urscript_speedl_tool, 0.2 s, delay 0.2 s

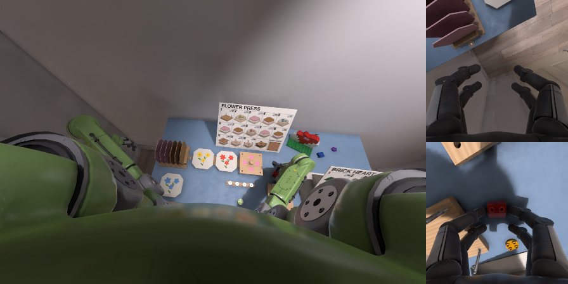R 399 867 174, 0 100 0, 49 0 87, 41, tips 18 -28 147, 18 29 147, -18 29 147, -18 -28 147. L -443 675 247, 0 100 -1, -54 0 -84, 58, tips 19 37 146, 18 -37 147, -18 -37 147, -18 37 146. Base. Camera 1666, 0 91 42, 100 0 0

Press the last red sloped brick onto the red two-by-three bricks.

speedl(in_tool([0.000, 0.000, 0.000, 0.00, 0.00, 0.00]), a=5) # right
rq_move(228) # right
set_thumb([0.000, -0.015, -0.005]) # right
set_index([0.000, 0.005, -0.007]) # right
set_middle([0.000, 0.007, -0.007]) # right
set_ring([0.000, -0.007, -0.007]) # right
speedl(in_tool([0.000, 0.000, 0.000, 0.00, 0.00, 0.00]), a=5) # left
rq_move(139) # left
set_thumb([0.000, 0.000, 0.000]) # left
set_index([0.000, 0.000, 0.000]) # left
set_middle([0.000, 0.000, 0.000]) # left
set_ring([0.000, 0.000, 0.000]) # left
set_base([0.000, 0.000, 0.00])
